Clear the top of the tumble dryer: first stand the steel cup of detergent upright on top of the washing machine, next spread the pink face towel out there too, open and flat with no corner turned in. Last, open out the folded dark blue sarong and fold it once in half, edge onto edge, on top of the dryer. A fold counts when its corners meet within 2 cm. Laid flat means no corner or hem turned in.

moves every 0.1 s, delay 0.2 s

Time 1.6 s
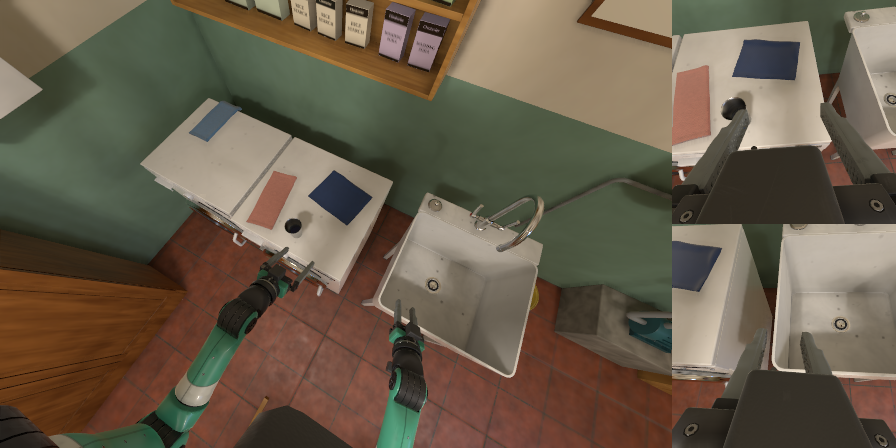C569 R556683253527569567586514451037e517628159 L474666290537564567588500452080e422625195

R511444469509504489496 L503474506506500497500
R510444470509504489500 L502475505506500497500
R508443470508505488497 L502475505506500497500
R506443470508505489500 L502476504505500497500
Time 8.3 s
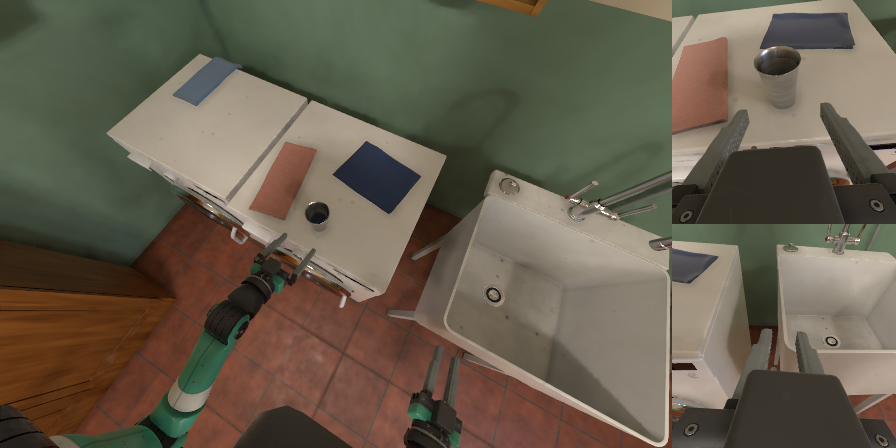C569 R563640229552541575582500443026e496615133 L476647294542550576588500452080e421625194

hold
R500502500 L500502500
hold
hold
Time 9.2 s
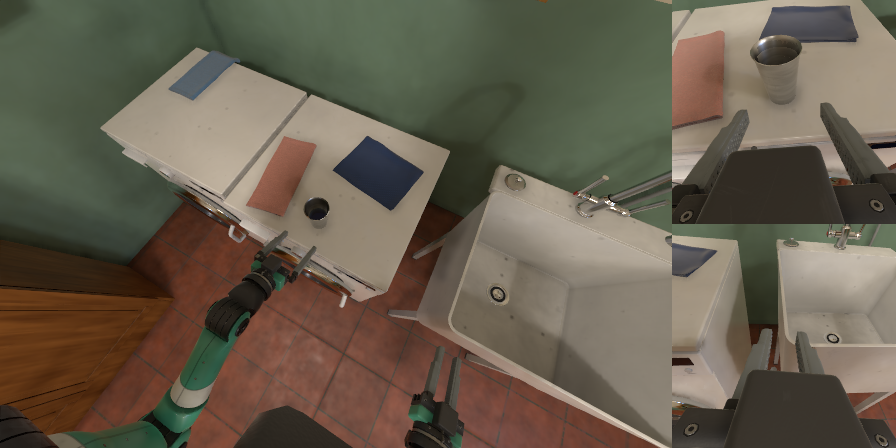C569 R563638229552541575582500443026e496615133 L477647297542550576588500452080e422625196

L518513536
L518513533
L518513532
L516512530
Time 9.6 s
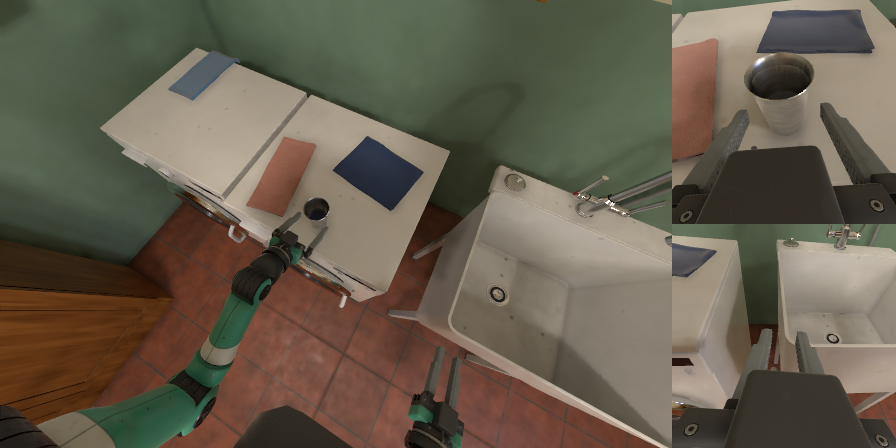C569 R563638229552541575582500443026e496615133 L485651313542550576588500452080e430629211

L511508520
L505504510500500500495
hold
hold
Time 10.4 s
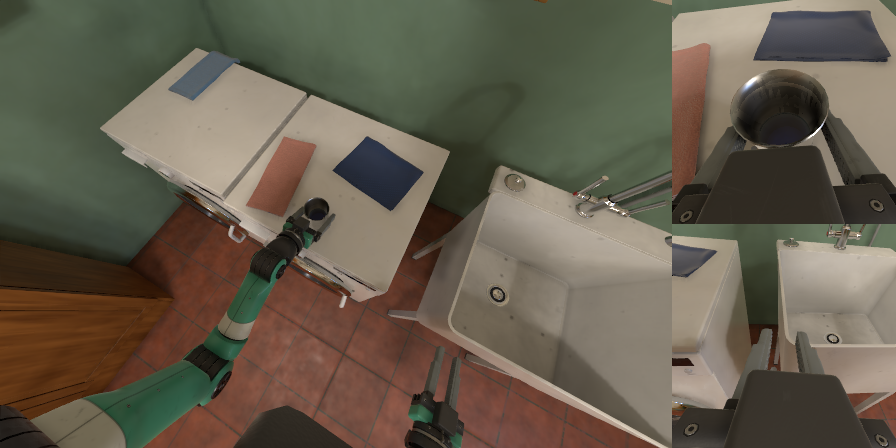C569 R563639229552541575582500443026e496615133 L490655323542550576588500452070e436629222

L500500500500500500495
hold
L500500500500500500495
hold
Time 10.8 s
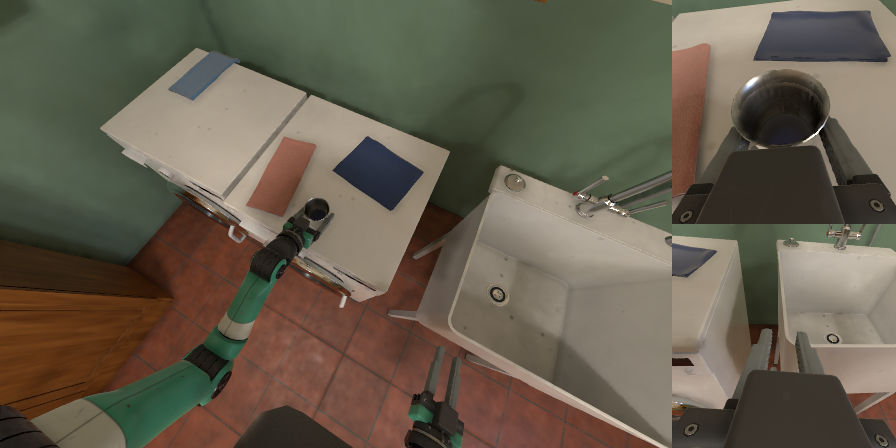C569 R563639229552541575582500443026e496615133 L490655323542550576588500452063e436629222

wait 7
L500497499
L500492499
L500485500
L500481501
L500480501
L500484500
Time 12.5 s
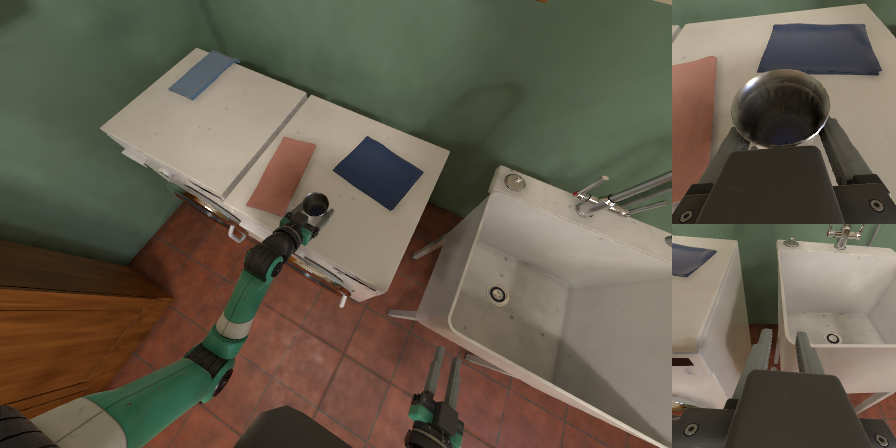C569 R563639229552541575582500443026e496615133 L490647322542550576588500452063e437629223

hold
B501503500
B502508500
B504516500
B505523500
B507530500
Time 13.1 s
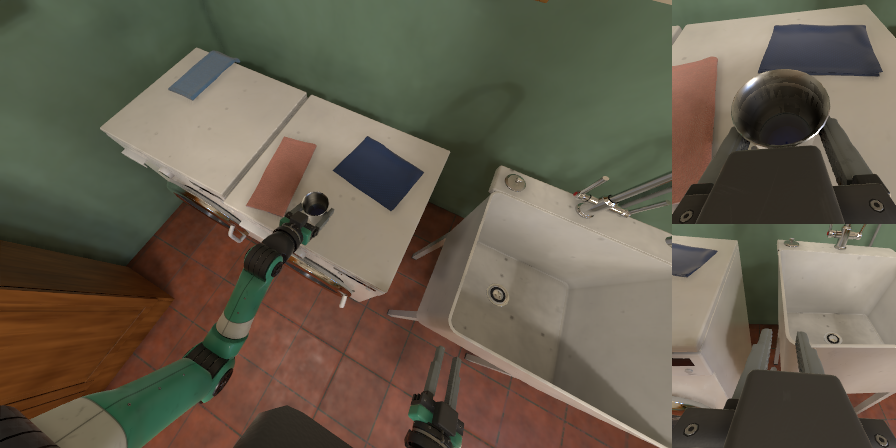C569 R563638229552541575582500443026e495615133 L490646322542550576588500452063e437629223

B508535500
B510541500
B511547500
B513552500
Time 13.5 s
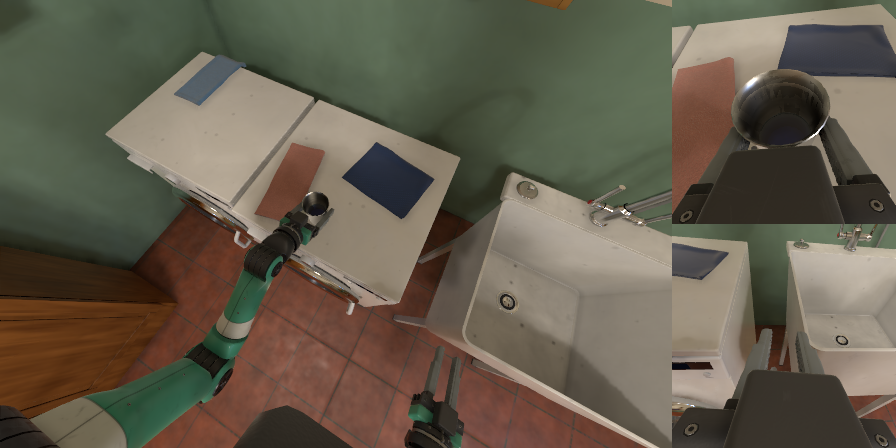C569 R563638229552541575582500443026e496615133 L490646322542550576588500452063e437629223

B514556500
B514560500
B515564499
B516568499
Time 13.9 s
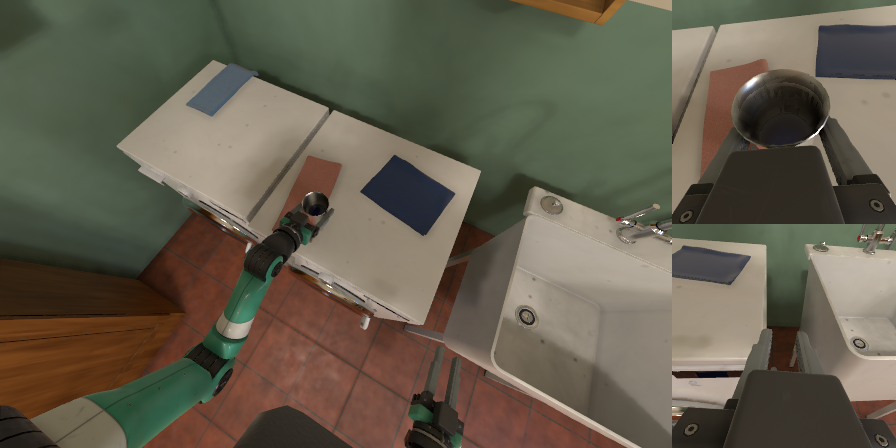C569 R563639229552541575582500443026e496615133 L490646322542550576588500452063e437629223

B517570500
B517572500
B517573500
B517574500
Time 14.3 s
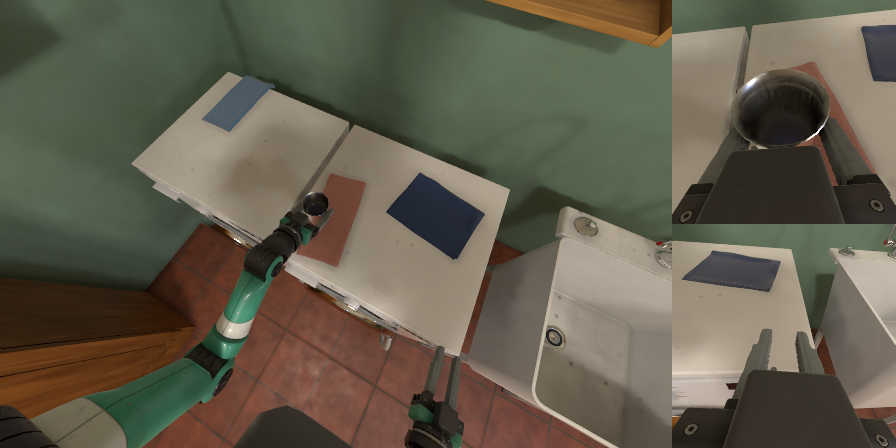C569 R563639229552541575582500443026e496615133 L490646322542550576588500452063e437629223

B518574500
B518573500
B517572500
B516570500
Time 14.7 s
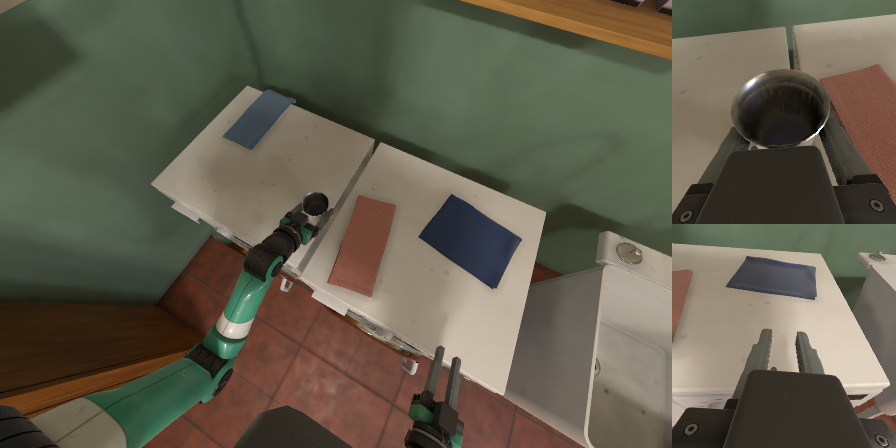C569 R563639229552541575582500443026e496615133 L490646322542550576588500452063e437629223

B516568500
B516565500
B515561499
B514557499
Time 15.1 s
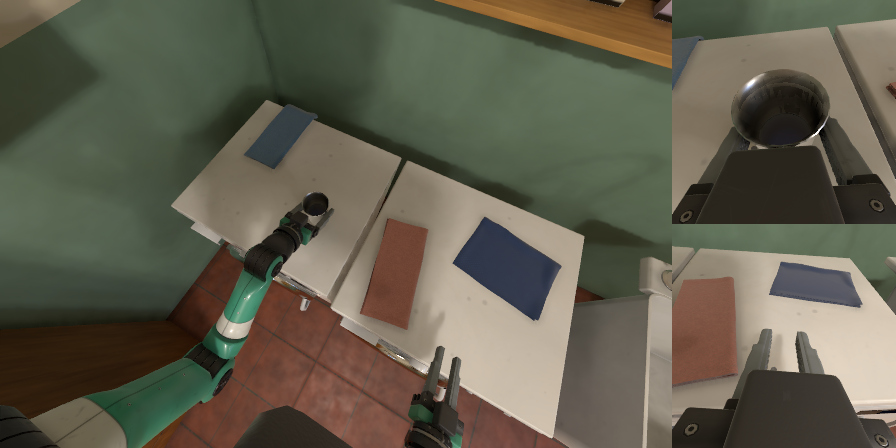C569 R563639229552541575582500443026e496615133 L490646322542550576588500452063e437629223

B512552500
B511548500
B510542500
B509536500
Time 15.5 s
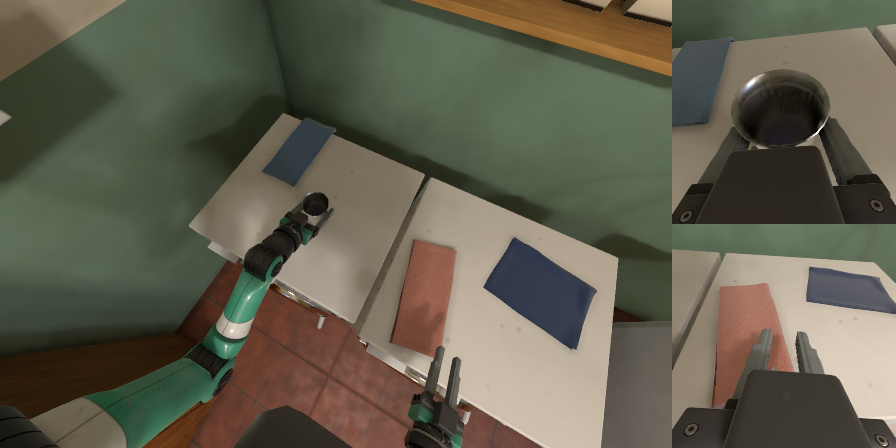C569 R563639229552541575582500443026e496615132 L490646323542550576588500452063e437629223

B507530500
B505524500
B504517500
B503511500
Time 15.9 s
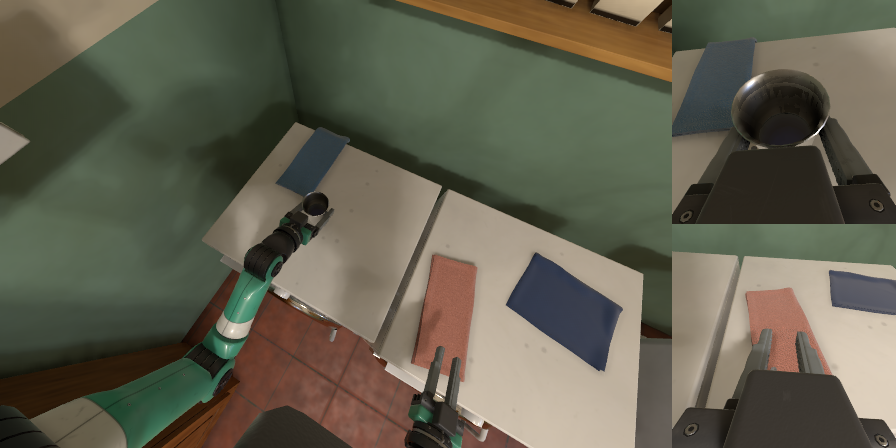C569 R563639229552541575582500443026e496615132 L490646323542550576588500452063e437629223

hold
hold
hold
hold
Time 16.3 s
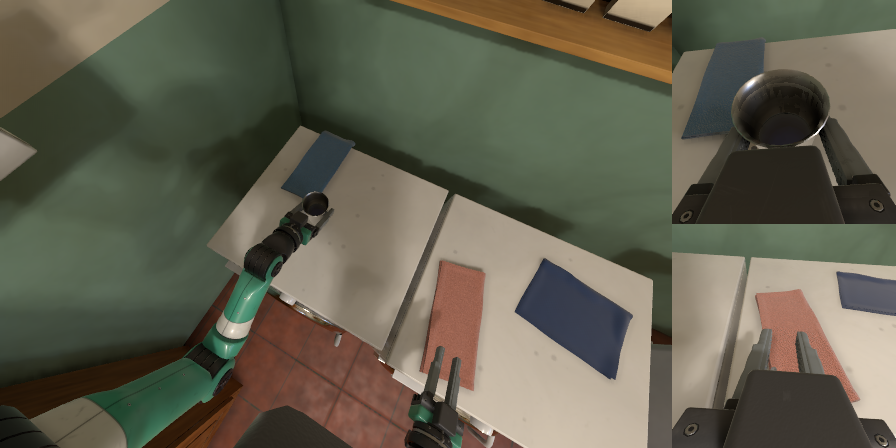C569 R563639229552541575582500443026e496615132 L490646323542550576588500452063e437629223

hold
L520500509500502500500
L540501518500504500500
L555500525500506500500
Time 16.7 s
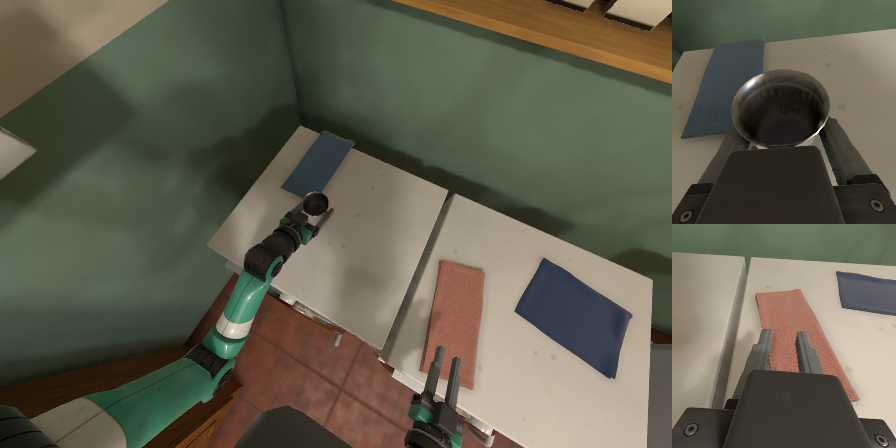C569 R563639229552541575582500443026e496615133 L490646322542550576588500452063e437629223

L557500525500507500500
L556500524500507500500
L556500525500506500500
L556500525500506500500
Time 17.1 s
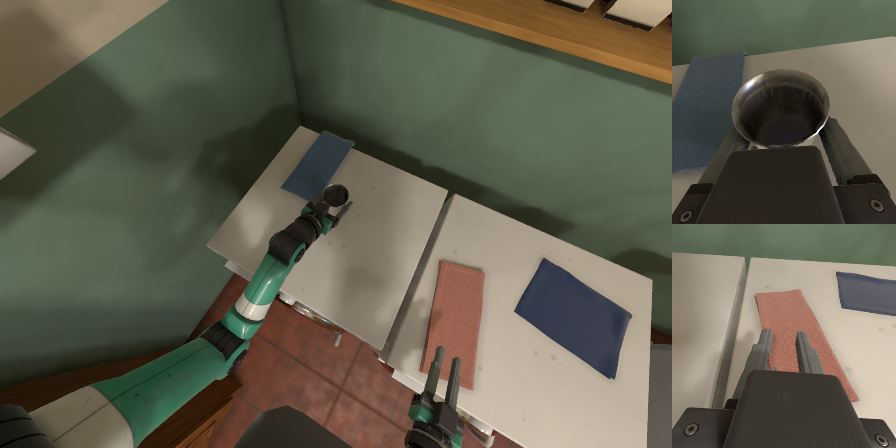C569 R563639229552541575582500443026e496615132 L506647330546550573585500447063e445626234

L553502524500506500500
L544505521500505500500
L533509519
L521514516499502500500
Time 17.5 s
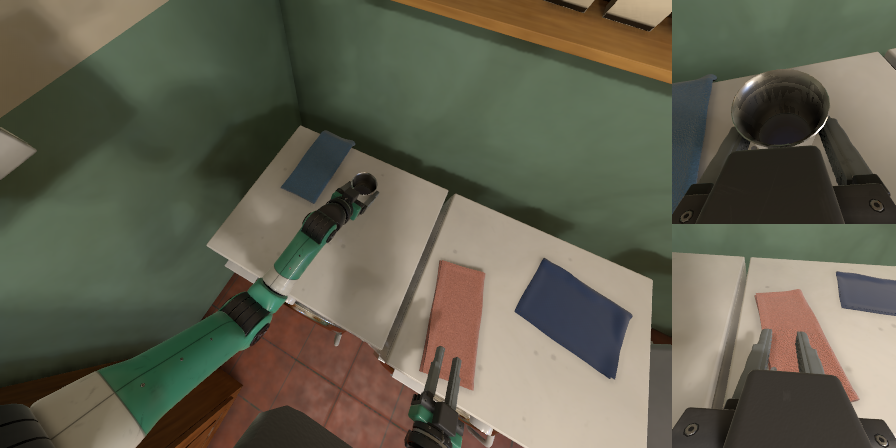C569 R563639229552541575582500443026e496615133 L526647339552550570580501440063e457618248

L512516513
L505515509
L502512505
L500507502
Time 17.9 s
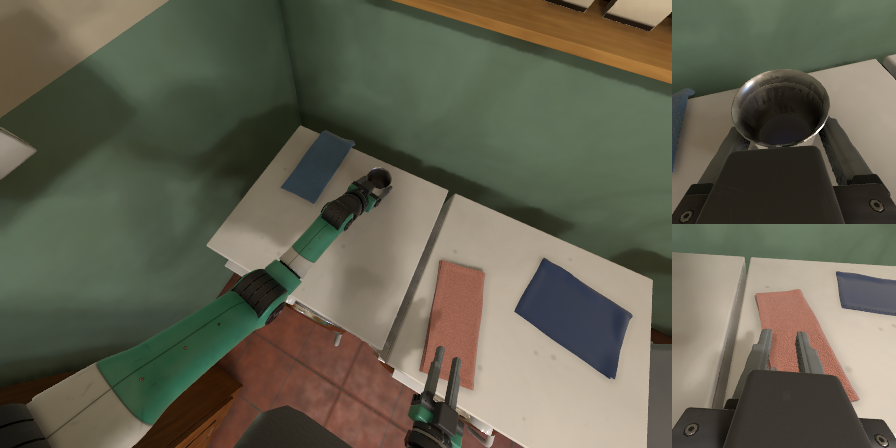C569 R563639229552541575582500443026e496615133 L536652346554550568578500438063e465609257

L500503500
hold
hold
hold
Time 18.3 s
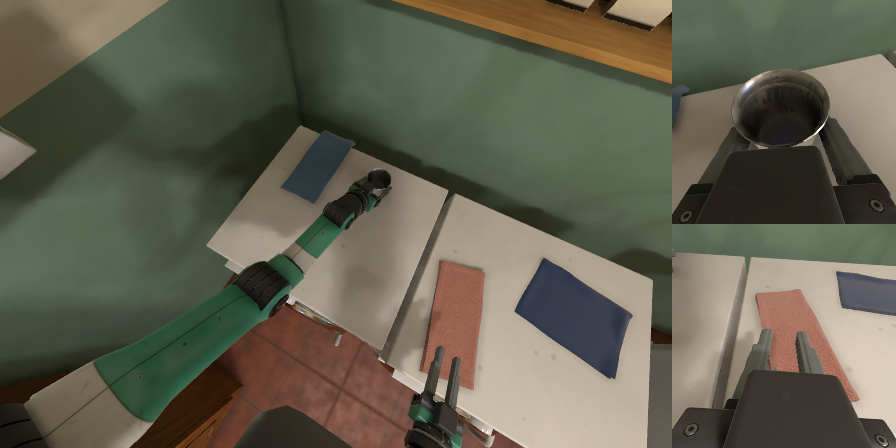C569 R563639229552541575582500443026e496615133 L537655347554550568578500438063e467606259

hold
L500500500500500500490
L500501500501500500518
hold
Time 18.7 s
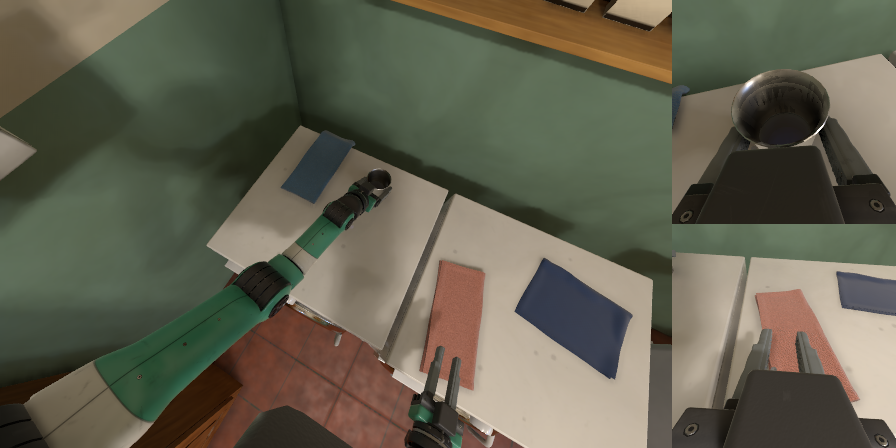C569 R563639229552541575582500443026e496615133 L537655347554550568578500438063e467606259

L500501500500500500500
hold
L499499499
L491498489
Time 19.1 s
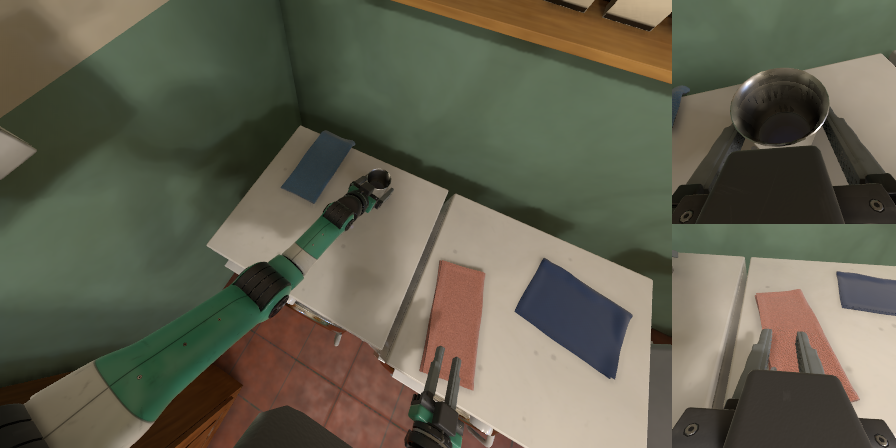C569 R563639229552541575582500443026e496615133 L537655347554549568578501438080e467606259

L481497477
L474496467
L472495465
L473494466
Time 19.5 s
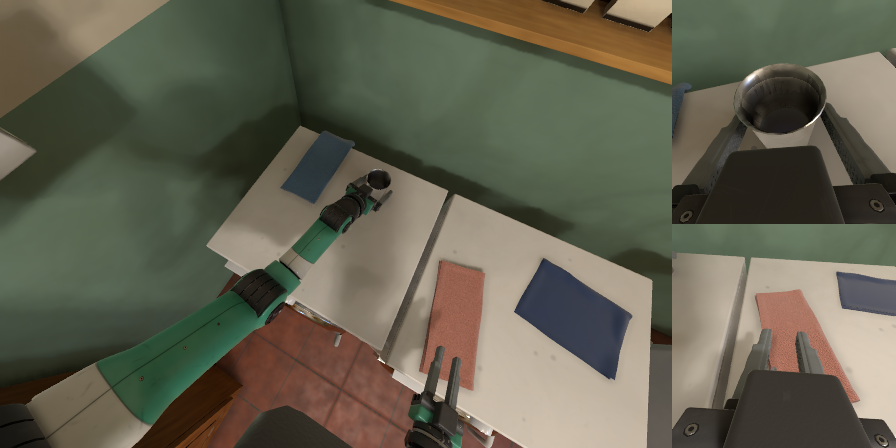C569 R563639229552541575582500443026e496615132 L534655343554550568578500438080e463612254

L475495468
L482497478
hold
hold
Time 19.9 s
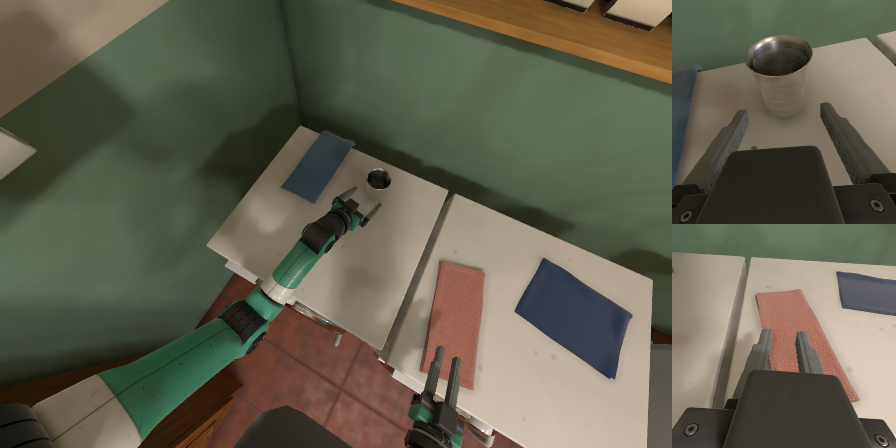C569 R563639229552541575582500443026e496615133 L524652331554550568578500438080e453622241

hold
hold
R496504496499502500500 L515499485499503500493
R492507494500503500500 L529498471499506501485
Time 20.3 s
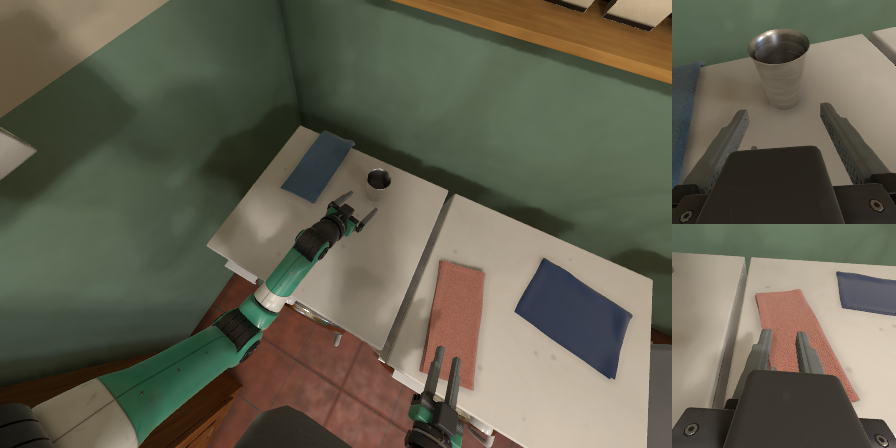C569 R563639229552541575582500443026e496615133 L522652328554550568578500438080e451624238

R489510491499503501500 L541497460498509502500
R489508492500503500500 L542497459498509503493
R489508493499502501500 L541496461498509502500
R491506493500502500500 L541497460498509501492
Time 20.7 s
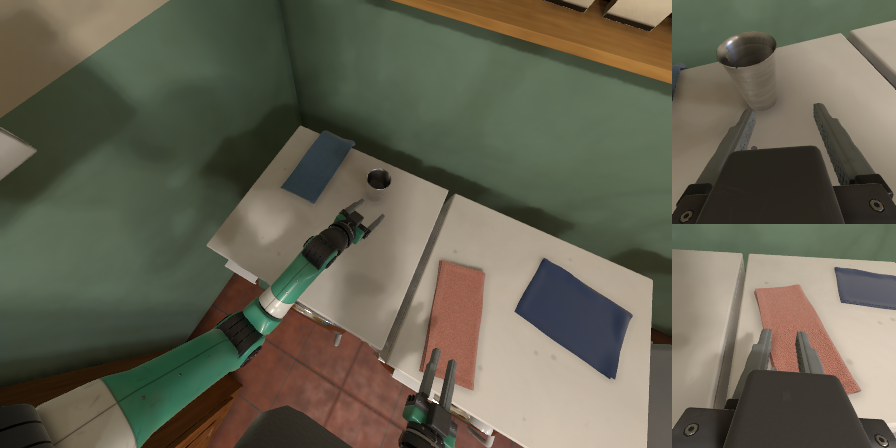C569 R560641227554542573581499441026e502613126 L530652320557551564574500433065e453624237

R491507492498501502500 L541498459498510501500
R490507492496499503500 L541498459499510501493
R490508493493498505500 L542497460500510500500
R490509492491497506500 L541497460500509500492
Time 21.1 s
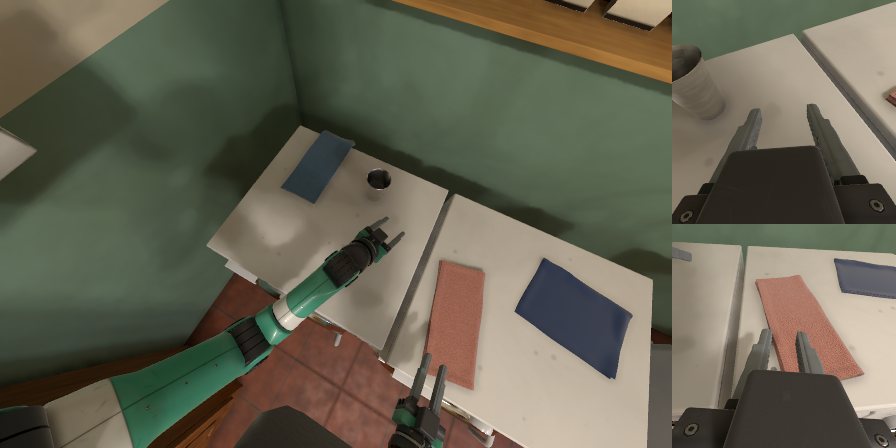C569 R557644224555543572580499440026e517611120 L545651306563554556567501425050e458623234

R489509493492497506500 L541498460499509500500
R491510493493498506500 L541498461498508501495
R498513494495500505500 L542503466498508502500
R507516494496503504500 L542508472497506504500
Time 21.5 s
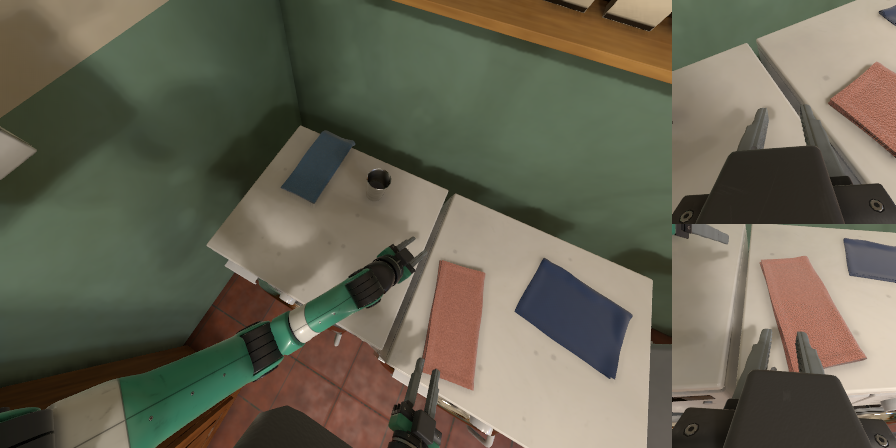C569 R553646221550553569581499442026e517610118 L560650291568554549558501418035e464620233

R518521496496506503500 L541516481497505505500
R526523497496507503500 L540520489496503506500
R525519499497506502500 L530518495
L516509498
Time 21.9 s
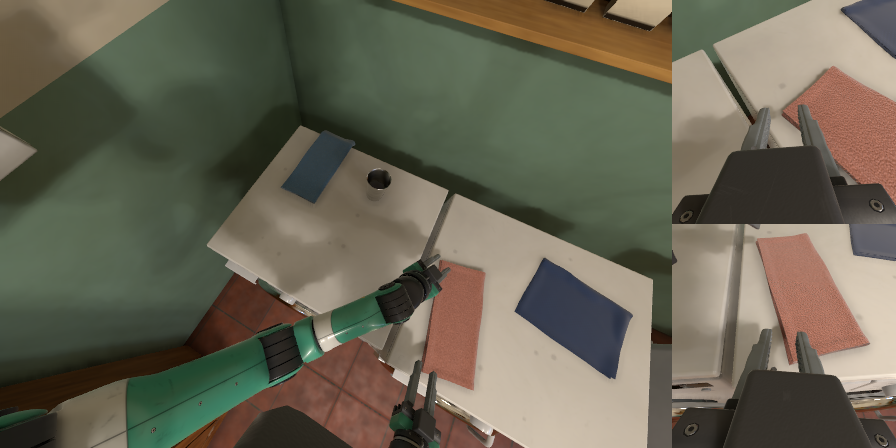C569 R555652219549560564580500440026e507611122 L576652280570558542551500414030e476614233

R504503499 L504504498499501501500
hold
hold
hold
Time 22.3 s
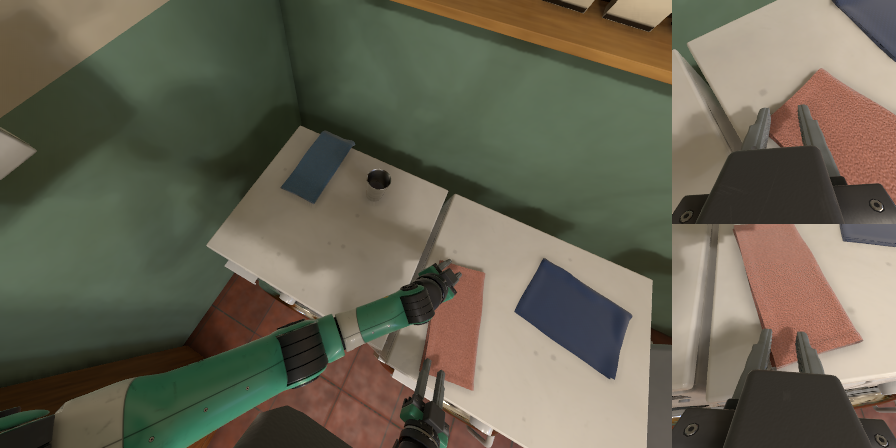C569 R561657219551562560577500436026e497615131 L584657279568562539550500413030e485605235

R500502500 L500502501
R501504500 L500504501
R501506500 L500506502
R501506500 L500506501
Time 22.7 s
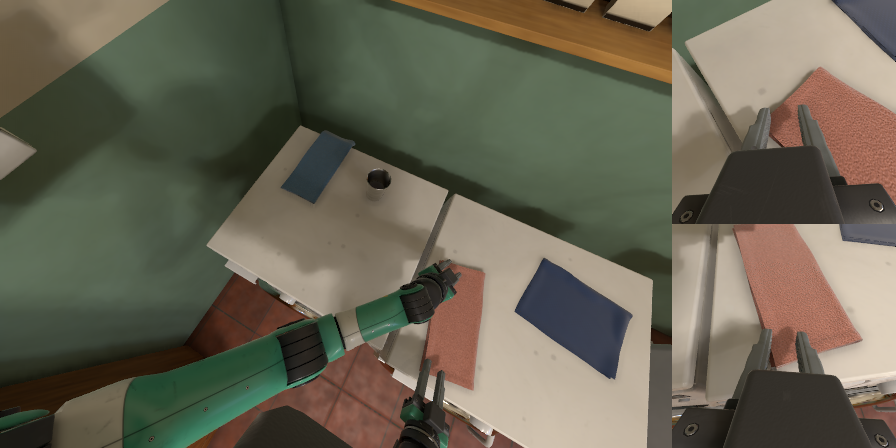C569 R561657219551562560576500436026e497615131 L584657279568562538549500413030e485605235

R501507500 L500507501
R501507500 L500506501
R501506501 L500506501
R500504500 L500505501
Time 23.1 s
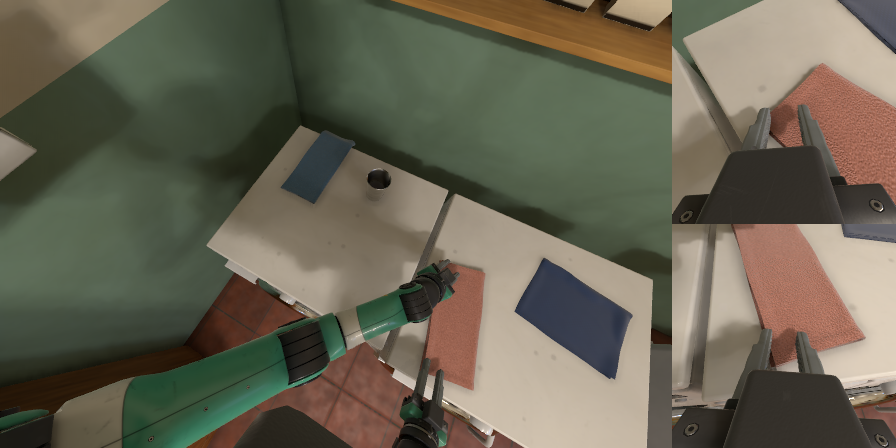C569 R561659219551562560577500436026e496615132 L584659279568562539549500413030e486604235

R500503500 L500503500
L500502500
R500502500 L500502500
R500502500 L500502500
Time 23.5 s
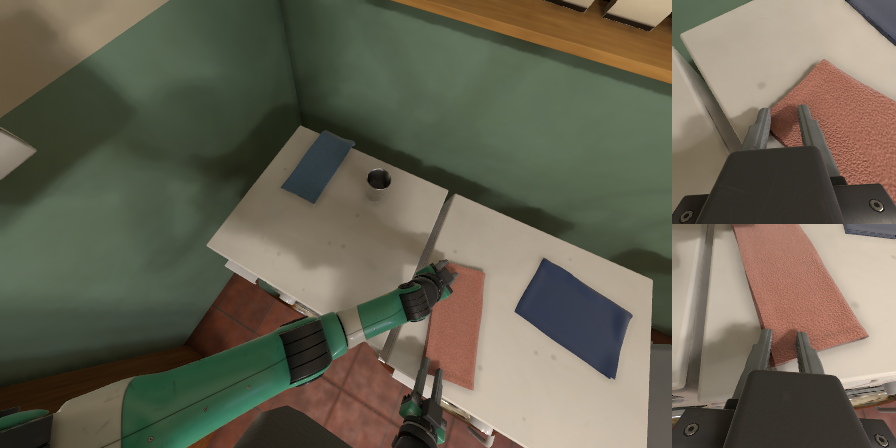C569 R562661219551562560577500436026e496615132 L584661280568562539549500413030e487603236

R500502500 L500502500
R500502500 L500502500
R500502500 L500502500
R500502500 L500502500
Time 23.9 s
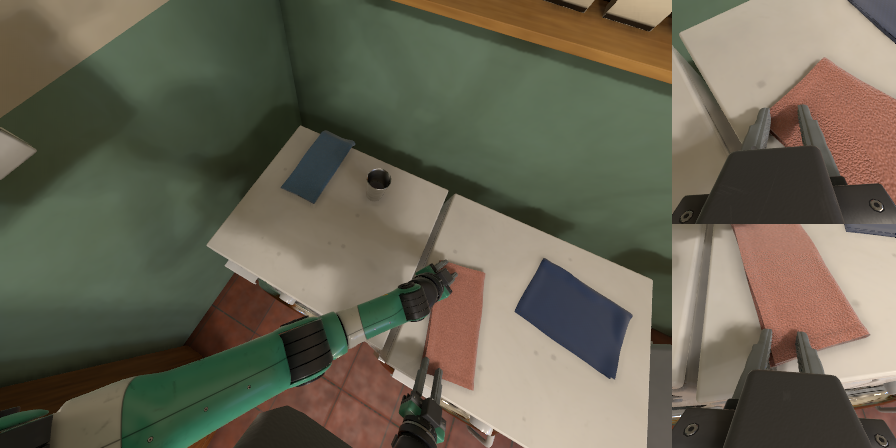C569 R562662219551562560576500436026e496615132 L583662280568562539549500413030e487603236

R500502500
R500502500 L500502500
R500503500 L500503500
hold
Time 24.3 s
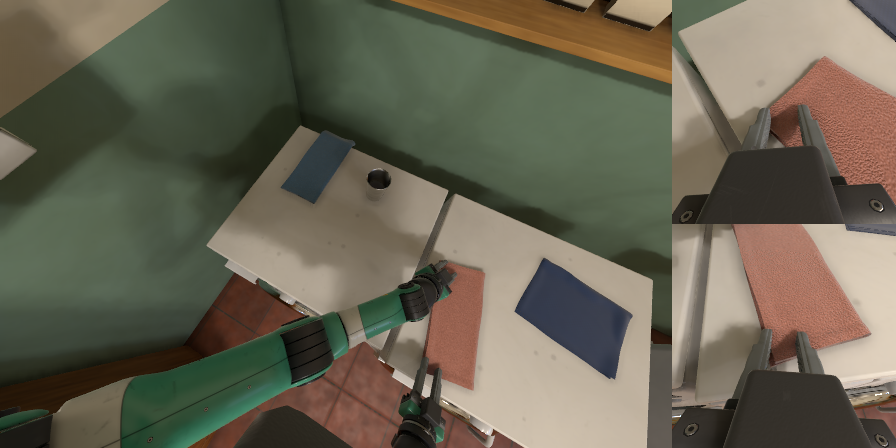C569 R562663219551562560577500436026e496615132 L584662280568562539549500413030e488602236

R499503500 L499503500
R500499500 L500499500
hold
hold
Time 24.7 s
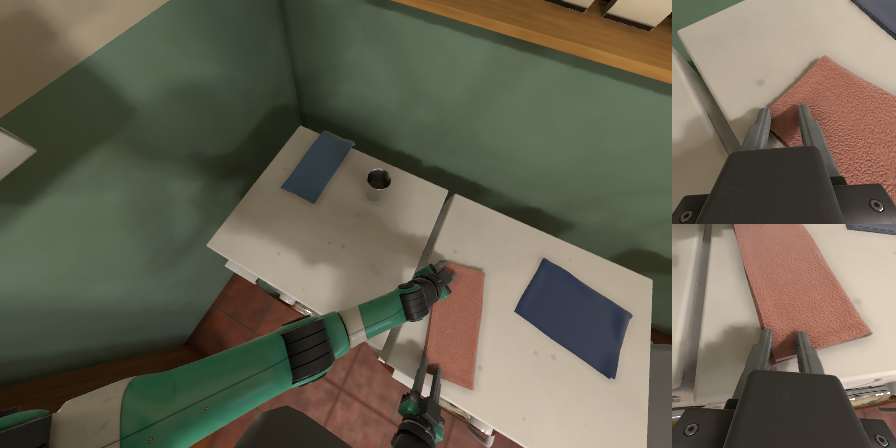C569 R562663219551562560577500436026e496615132 L584663280568562539549500413030e488602236

hold
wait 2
R499501499 L499501499
L499502499
hold
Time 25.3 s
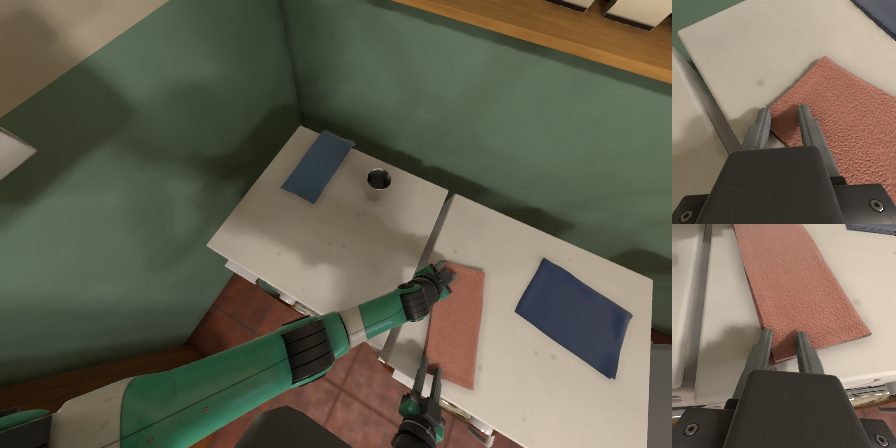C569 R562663219551562560577500436026e496615132 L584663280568562539549500413030e488602236

R500501500500500500490 L500502500500500500490
L499501499
R500500500500500500490 L499501498500500500490
R500500500500500500490 L498501497500500500490
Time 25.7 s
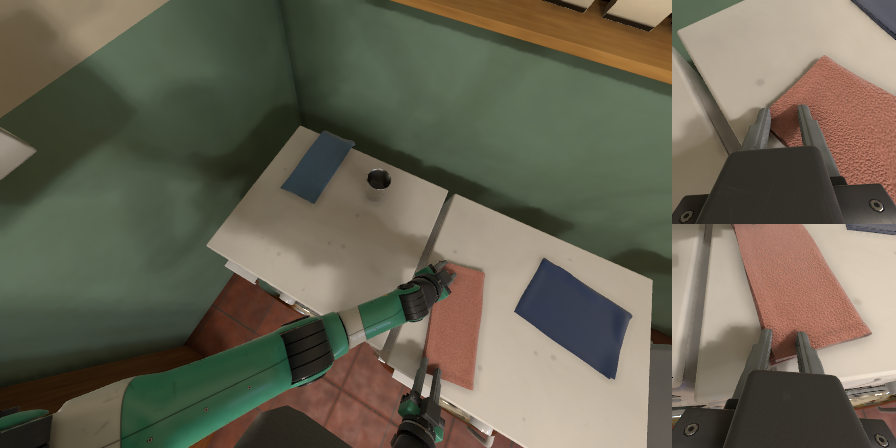C569 R562663219551562560577500436026e496615132 L584663279568562539549500413030e488602236

R499500500500500500492 L498501496500500500490
R500501500500500500495 L498501495500500500495
L498501495500500501495
R500500499
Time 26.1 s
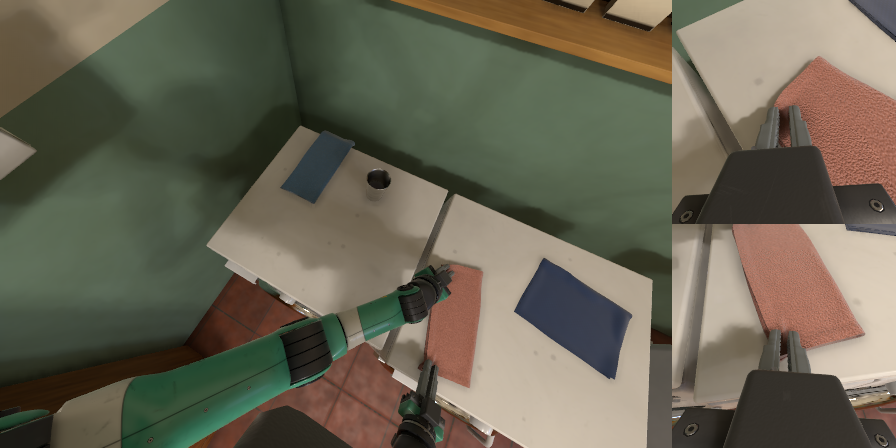C569 R562663219551562560577500436008e496615132 L583663279569562539549500413011e487604235

hold
L499501499
R499499500 L499500499
R500492501499500501500 L499493498
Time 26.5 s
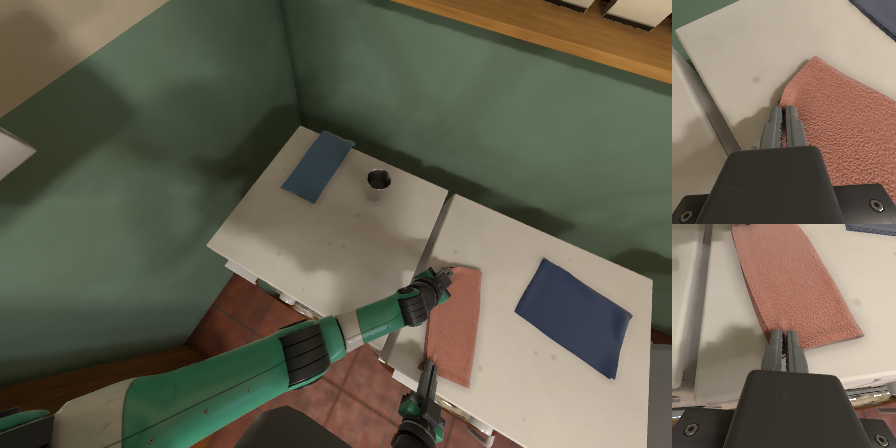C569 R562663219551562560577500436004e496615132 L583663277568562539549500413004e486605234

R500484501 L499485498
R501478502 L499478497
R501478503 L499477497
R501484502 L500484498
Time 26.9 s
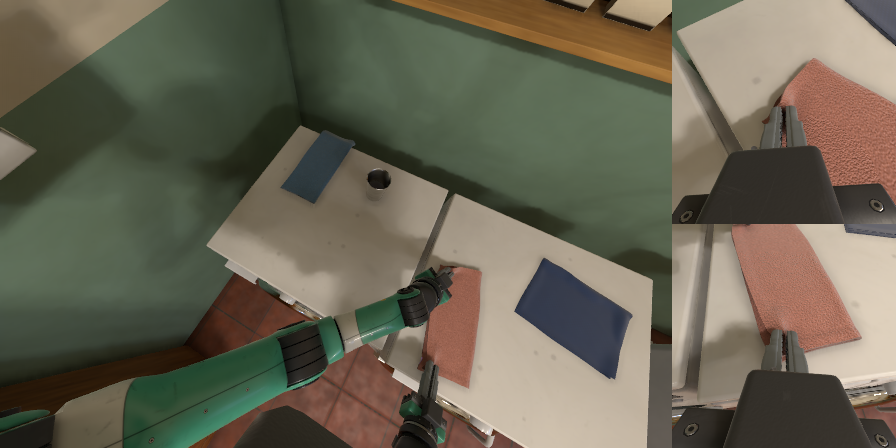C569 R562660219550563560577500436004e496615132 L583661277568562539549500413004e485606234

L500492499
hold
L500499500
hold
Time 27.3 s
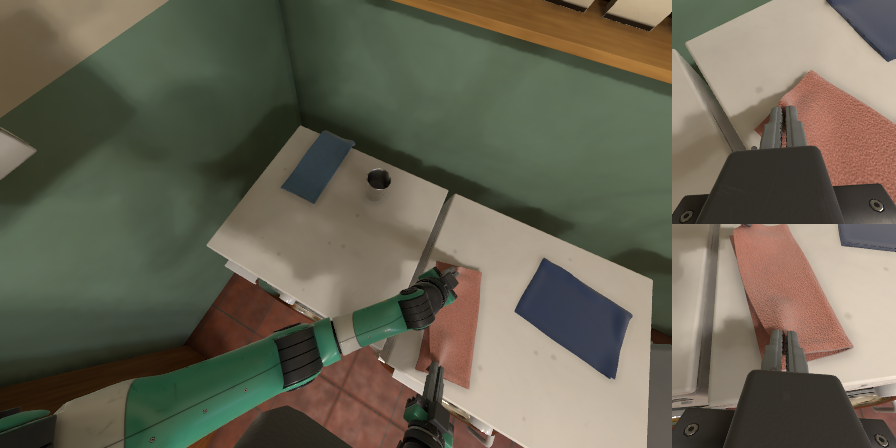C569 R562654220550563560577500436004e497616132 L582655276568563539549500413004e483608233

R500498501501499499500 L499497501501499499500
R503485507505495496500 L494484502503497494500
R505470513508491493500 L486468504505494489500
R507458517511488490500 L479459507506492486500
